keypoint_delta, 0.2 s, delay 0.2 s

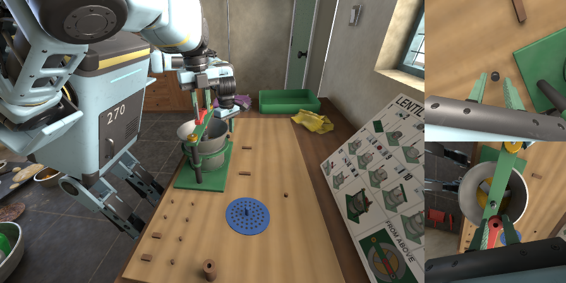R -52 222 559, 0 100 0, 95 0 32, 27. L 35 418 759, 0 100 0, -77 0 -63, 33. Base. Camera 1265, -5 52 85, 100 9 0

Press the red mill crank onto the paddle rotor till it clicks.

R494507520526500509475500492 L500500500 B500500500
